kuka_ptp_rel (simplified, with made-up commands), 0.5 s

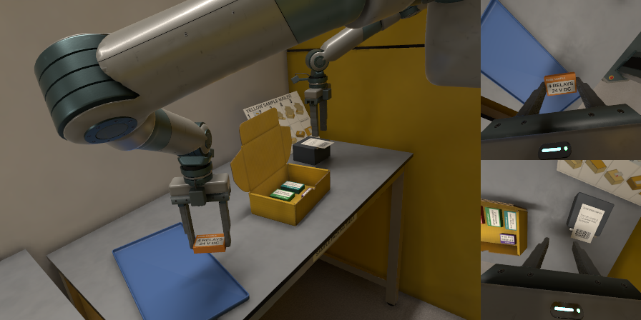R joints 83 37 -113 86 85 -62 39, 641 -258 162, 0 -1 -100, 23 -97 1, 61. L joints 61 64 -98 110 64 -64 10, 462 391 106, -1 0 -100, -69 -72 0, 74. Torso joints 925. Base. Camera -135 725 584, 74 -56 -38, -64 -76 -12

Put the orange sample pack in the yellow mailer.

R: PTP_REL {A1 0.04, A2 0.01, A3 0.00, A4 0.06, A5 0.00, A6 -0.02, A7 0.04}
L: PTP_REL {A1 0.59, A2 -12.04, A3 1.82, A4 2.44, A5 -2.32, A6 -7.60, A7 26.95}
L: GRIP(65.2)
